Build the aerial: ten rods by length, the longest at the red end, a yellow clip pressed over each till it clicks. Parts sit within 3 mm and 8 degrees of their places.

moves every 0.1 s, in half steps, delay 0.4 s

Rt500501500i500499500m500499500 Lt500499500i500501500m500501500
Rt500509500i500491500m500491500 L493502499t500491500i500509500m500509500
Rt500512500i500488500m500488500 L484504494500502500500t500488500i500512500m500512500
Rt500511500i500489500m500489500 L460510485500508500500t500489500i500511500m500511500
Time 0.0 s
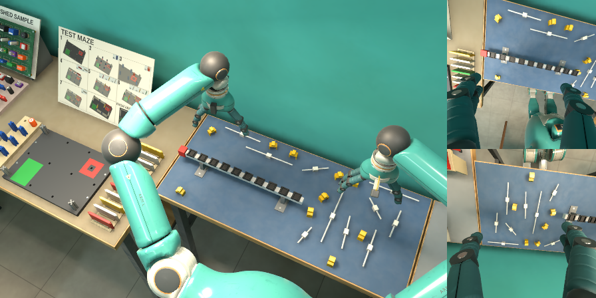C555 R585756390500600500405500532126t500425646i512574647m488574647e630712333 L485743439500600500595500469126t500575645i512426647m488426647e428707397

Rt500508499i500490499m500490499 L431518474500518500500t500492500i500511500m500511500
Rt500506500i500489500m500489500 L410524466500532500500t500493500i500511500m500511500e413544473
Rt500506500i500489500m500489500 L399526460500546500500t500494500i500511500m500511500
Rt500506500i500488500m500488500 L394528460498552501500t500494500i500511500m500511500
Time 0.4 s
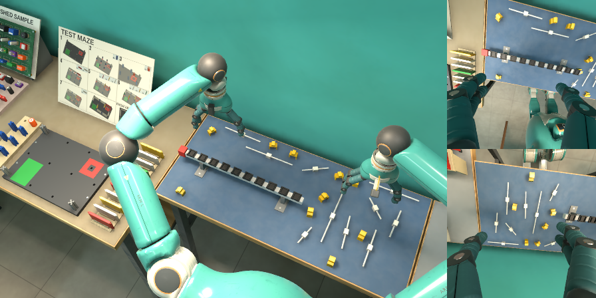C555 R585756390500600500405500531111t500435646i512563647m488563647e630712333 L483743439500600500595500468112t500565646i512436647m488436647e426708397

Rt500507500i500489500m500489500 L395526462498554501500t500494500i500511500m500511500
Rt500508500i500489500m500489500 L396526464498556501500t500493500i500511500m500511500
Rt500508500i500488500m500488500 L395528466498556501500t500492500i500511500m500511500
Rt500509500i500488500m500488500 L396526470500556500500t500491500i500512500m500512500
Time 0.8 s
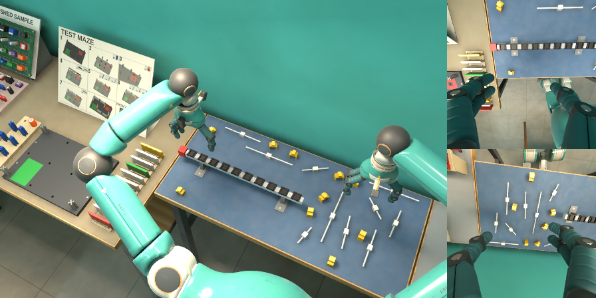C555 R585756390500600500405500531091t500443646i512551647m488551647e630713333 L463749431501600501583500444091t500557646i512449647m488449647e409716391

Rt500509500i500488500m500488500 L398526474500554500500t500491500i500512500m500512500
Rt500509500i500488500m500488500 L406524481499550503500t500491500i500512500m500512500e462530440
Rt500511500i500488500m500488500 L418520489499546503500t500491500i500513500m500513500
Rt500512500i500494500m500494500 L435514497499538503500t500489500i500506500m500506500
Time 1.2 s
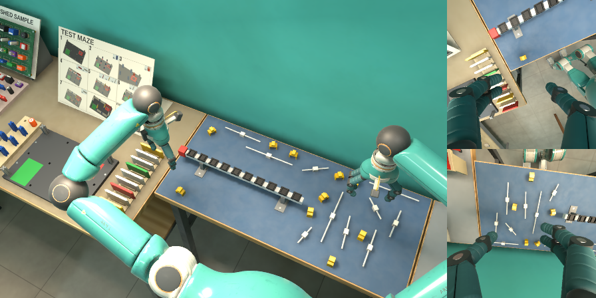C555 R585756390500600500405500531068t500452646i512537647m488537647e630713333 L440755423501600500553500415070t500549646i512462647m488462647e393727379

Rt500512500i500495500m500495500 L457508502500522500500t500488500i500506500m500506500
Rt500513500 L478506505500510500500t500487500
Rt500504499i500495499m500495499 Lt500497499i500504499m500504499
Rt500511496i500490497m500490497 L498500501t500489496i500510497m500510497
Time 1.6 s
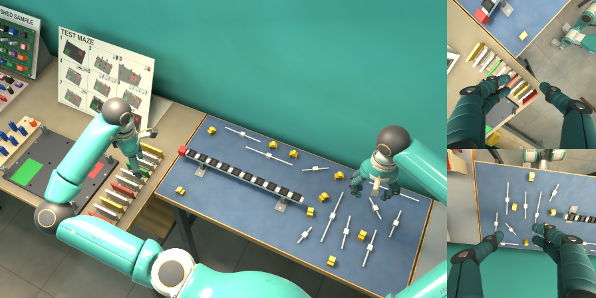C555 R585756390500600500405500531043t500464646i512524647m488524647e630713333 L421759419500600500521500402045t500538646i512476647m488476647e384735366

Rt500503499i500498499m500498499 Lt500497499i500502499m500502499
Rt500510498i500495499m500495499 Lt500490497i500505498m500505498
Rt500497501i500504501m500504501 Lt500501501i500495501m500495501 B501501499
Rt500498501i500504501m500504501 Lt500500501i500499500m500499500 B502505498
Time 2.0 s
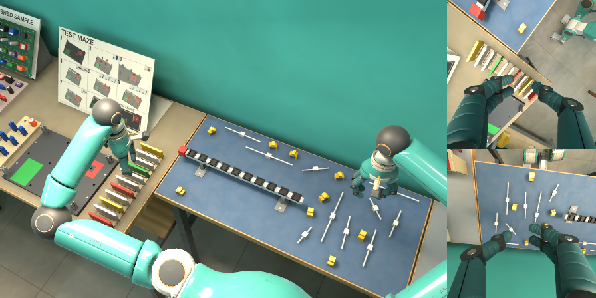C555 R585756390500600500405500531026t500475645i512519646m488519646e630713333 L417760420500600500514500401029t500526646i512480647m488480647e383736363

Ri500505501m500505501 Lt500502502i500496502m500496502 B505511495
Rt500499501 B508517492
Li500498501m500498501 B511523490
B513527488
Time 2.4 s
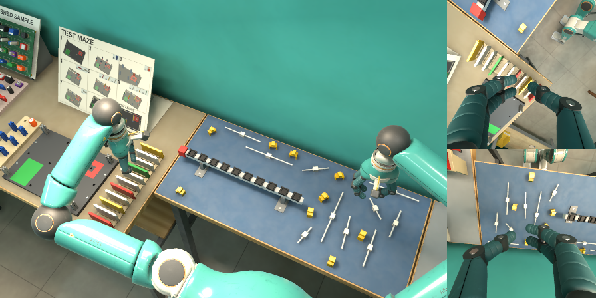C555 R585756390500600500405500532018t500481644i512516646m488516646e630713333 L417760420500600500514500401019t500520644i512483645m488483645e383736363

B514530486
B515533484
B516535484
B517536484
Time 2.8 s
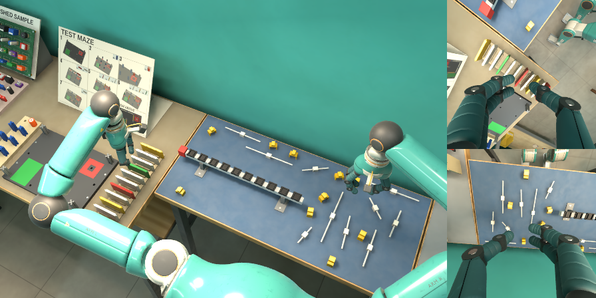C555 R581756394500600500406500534024t500479645i512520646m488520646e625713336 L414760429500600500511500401023t500521645i512481647m488481647e379736371

B517536484
B517534484
B515532485
B514529486
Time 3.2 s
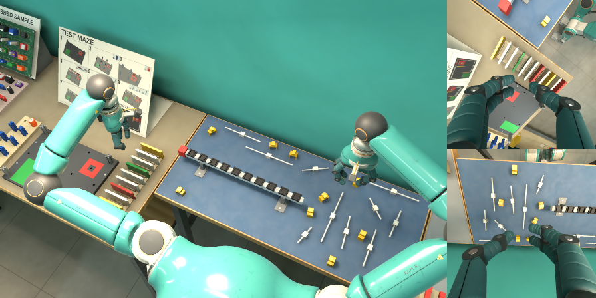C555 R573755401500600500408500538024t500479645i512520646m488520646e616713341 L408760444500600500507500400024t500521645i512480647m488480647e371736387

B512525488
B509520490
B507515493
B504510496
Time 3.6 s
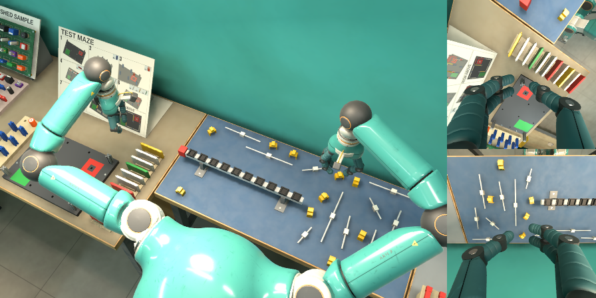C555 R567756409500600500410500543024t500479645i512520646m488520646e606713347 L404760459500600500502500400024t500521645i512480647m488480647e363736405

hold
hold
hold
hold
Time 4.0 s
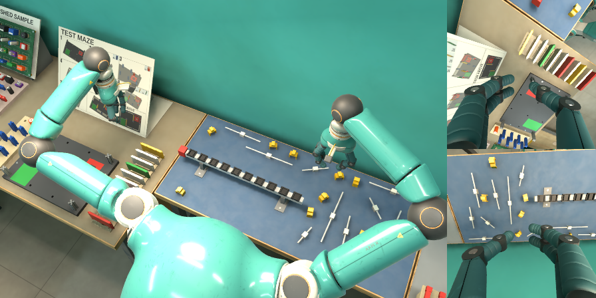C555 R563756414500600500411500545024t500479645i512520646m488520646e600713351 L402760468500600500499500400024t500521645i512480647m488480647e359736416

hold
hold
hold
hold
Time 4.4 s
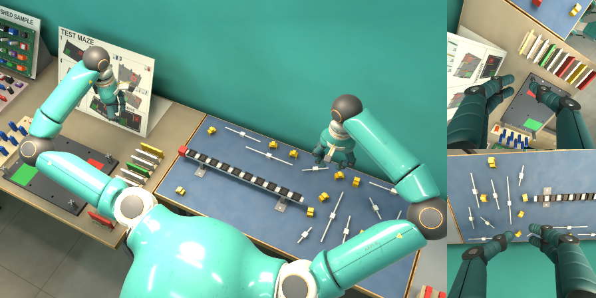C555 R563756413500600500411500545024t500479645i512520646m488520646e599713351 L402760468500600500499500400024t500521645i512480647m488480647e359736417

R504500494
R508508488
R512538479
R515572476
R518598472
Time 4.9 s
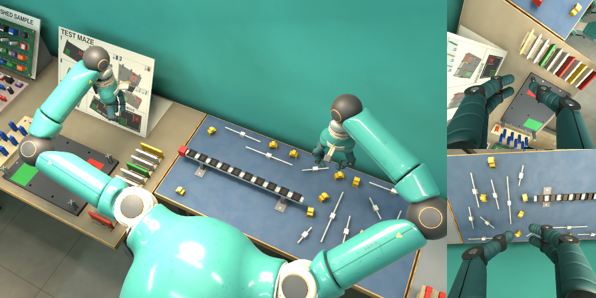C555 R563756413500600500411500545024t500479645i512520646m488520646e599713351 L401760468500600500499500400024t500521645i512480647m488480647e359736417

R518610472e525536467
R517614470e521534469
R515610471
R514596474
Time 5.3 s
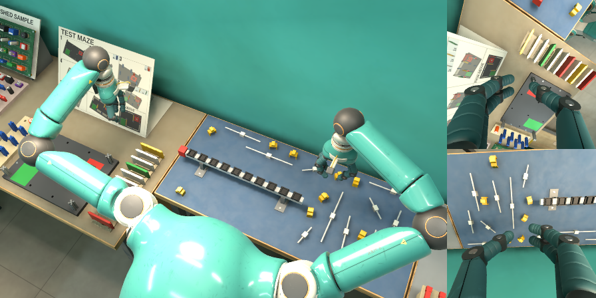C555 R565766409500600500411500545024t500479645i512520646m488520646e602716347 L401760468500600500499500400024t500521645i512480647m488480647e359736417

R512578479
R510556482
R506536489
R503518497
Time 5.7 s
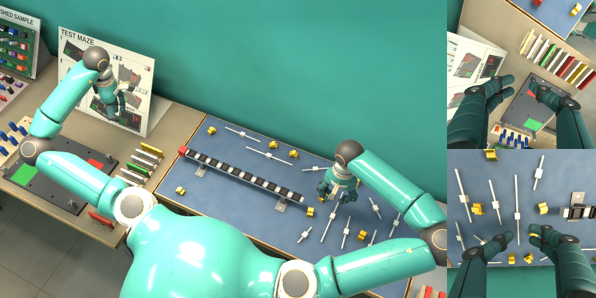C555 R569790403500600500411501545024t500479645i512520646m488520646e607724341 L401760468500600500499500400024t500521645i512480647m488480647e359736417

R501506497500502500500
hold
hold
R498514501500502500500
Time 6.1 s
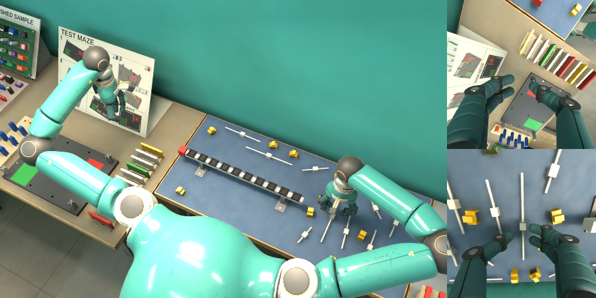C555 R571801400500600500411500545024t500479645i512520646m488520646e609729338 L401760468500600500499500400024t500521645i512480647m488480647e359736417

R496528502
R496534502501502502500
R498530501e498502510
R500524500e499500507
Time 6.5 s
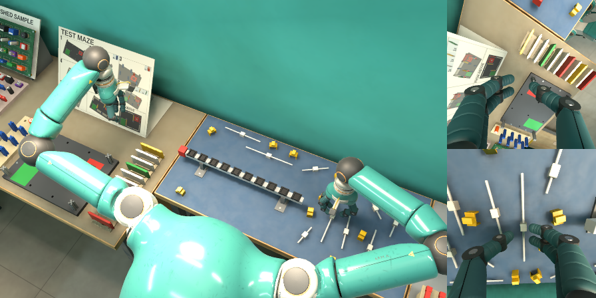C555 R571801400500600500411500546024t500479645i512520646m488520646e610730338 L401760468500600500499500400024t500521645i512480647m488480647e359736417

R500516500500500500500t500504500i500497500m500497500
R500510500i500496500m500496500
R500506500t500504500i500496500m500496500
R500502500t500504500i500496500m500496500
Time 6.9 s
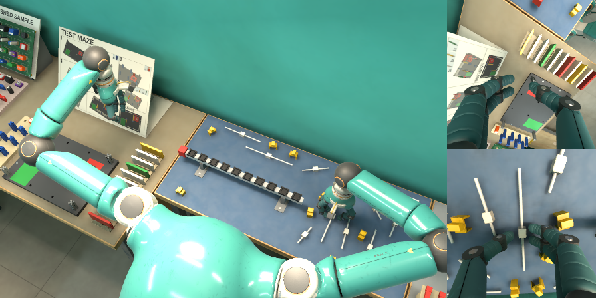C555 R570808400500600500412500547024t500479645i512520646m488520646e610731340 L402760468500600500499500400024t500521645i512480647m488480647e359736417

Rt500504500i500496500m500496500
Rt500504500i500496500m500496500
Rt500504500i500496500m500496500
Rt500499500i500495500m500501500
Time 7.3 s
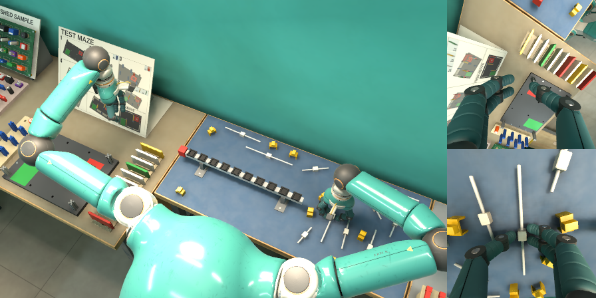C555 R570810400500600500412500547016t500483645i512516646m488516646e610731341 L401760468500600500499500400024t500521645i512480647m488480647e359735417

Rt500502499i500499499m500499499
R500498500t500506497i500497498m500496498
R500484500t500507497
R496466502t500505498
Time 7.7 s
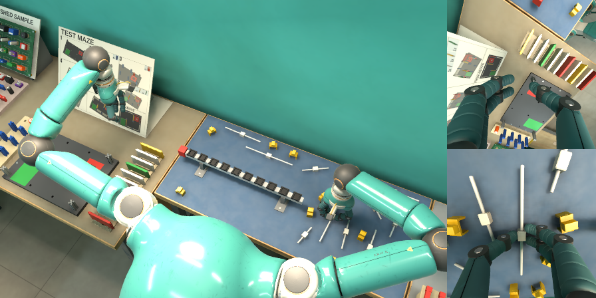C555 R570810400500600500412500547010t500486646i512513647m488513647e610731341 L401760468500600500499500400024t500521645i512480647m488480647e359735417

R488442508t500505499m500496499
R475422513
R452416524
R430422534i500496499e472458559
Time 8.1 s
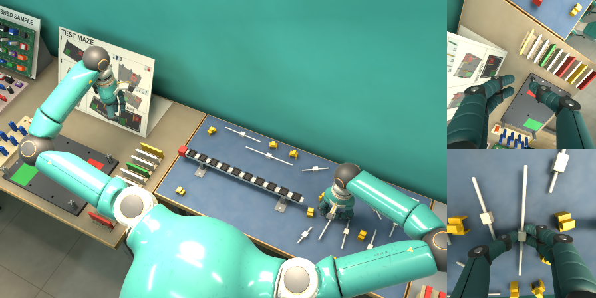C555 R570808400500600500412500547009t500487645i512512646m488513646e610731340 L401760468500600500499500400024t500521645i512480647m488480647e359735417

R414438543e463458578
R405454547500498500500e454460587
R397468549e445466593
R395478550i500497499e439472593
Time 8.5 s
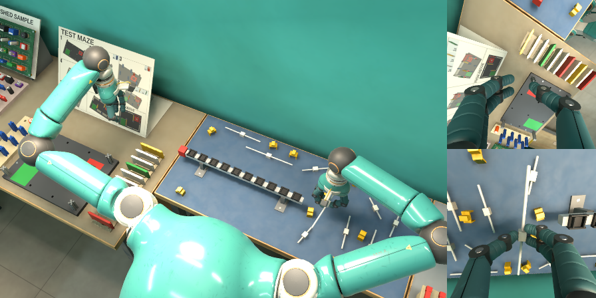C555 R563792404500600500412500547008t500487645i512512646m488513646e608726343 L402760468500600500499500400024t500521645i512480647m488480647e359735417

R394486552499498503500e432480592
R394492552e425484587
R393498550501498502500e419490583
R393500550e414494576
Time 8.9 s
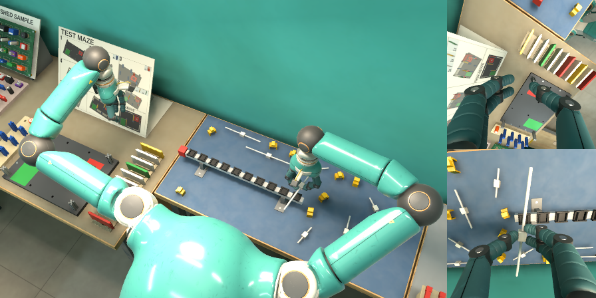C555 R542782414500600500411500547008t500487645i512512646m488513646e598717361 L401760468500600500499500400024t500521645i512480647m488480647e359736417

R393504550500498500500e409500572
R394506552500498500500e407508566
R394508552t500506497i500496498m500495498e404512559
R395510550503498501500t500507497i500495498m500494498e401514549
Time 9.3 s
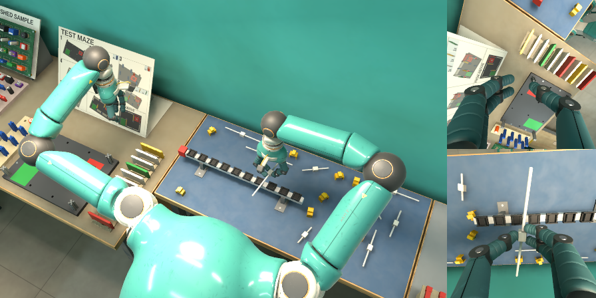C555 R519781425500600500411500545008t500487645i512512646m488513646e581714380 L401760468500600500499500400024t500521645i512480647m488480647e359736417

R395512550e396518542
R396514551501498502500e392526538
R397514553e389532530
R400516550503498501500e385534521
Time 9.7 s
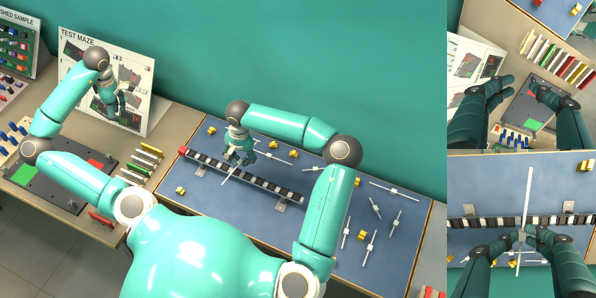C555 R496782436500600499410501544008t500487645i512512646m488513646e560715395 L401760468500600500499500400024t500521645i512480647m488480647e359736417

R412516542
R429514537
R451512527
R470512516t500505498i500496499
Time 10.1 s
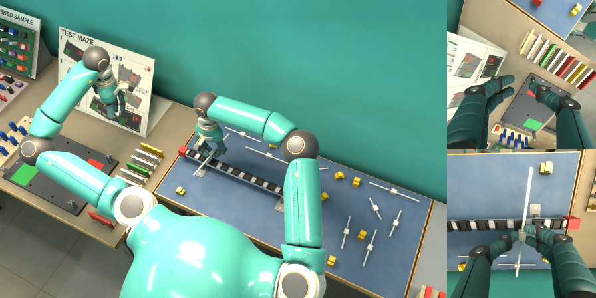C555 R473785447500600499410500543007t500488645i512512646m488513646e536721403 L401760468500600500499500400024t500521645i512480647m488480647e359736417

R486508508t500504498i500497499m500495498
hold
hold
Rm500496499
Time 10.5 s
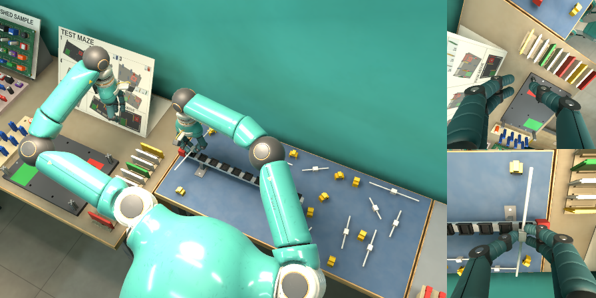C555 R459788453500600500410500543007t500488645i512512646m488513646e516729404 L401760468500600500499500400024t500521645i512480647m488480647e359736417

R500500500500498500500
R500502500500486500500
R499504498500478500500
R499506498499480498500
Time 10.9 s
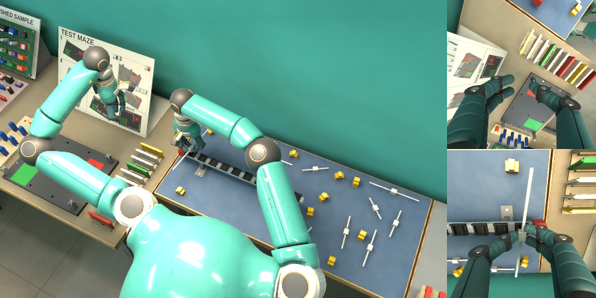C555 R458788454500600500410499543008t500487645i512512646m488513646e513730404 L401760468500600500499500400024t500521645i512480647m488480647e359736417

R500508500499488498500
R500512500
R500512500
R500512500
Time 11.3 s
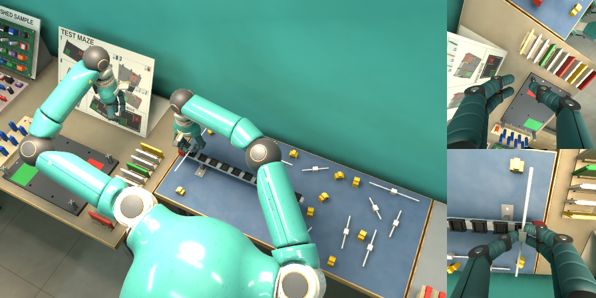C555 R458789454500600500406500533008t500487645i512512646m488513646e514731404 L401760468500600500499500400024t500521645i512480647m488480647e359736417

R500510500t500503499i500498499m500497499
Rt500501500i500499500m500499500
R500502500t500499500i500501500m500501500
Rt500498500i500502500m500503500
